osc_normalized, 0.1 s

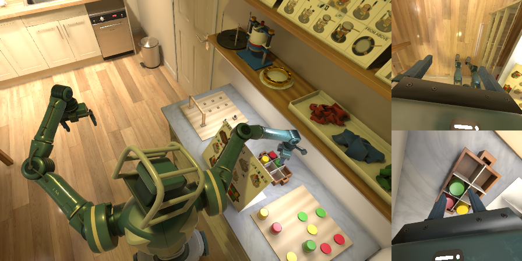R 226 -731 110, 0 0 -100, -82 58 0, 51. L 530 262 418, 0 0 -100, 0 -100 0, 110. Base. Camera -290 -24 1274, 58 -20 -79, -31 -95 1

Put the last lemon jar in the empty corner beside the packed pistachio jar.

[0.000, 0.000, 0.018, 0.000, 0.000, 0.000, 0.07, 0.000, 0.000, 0.000, 0.000, 0.000, 0.000, -1.00, 0.000, 0.000, 0.000]
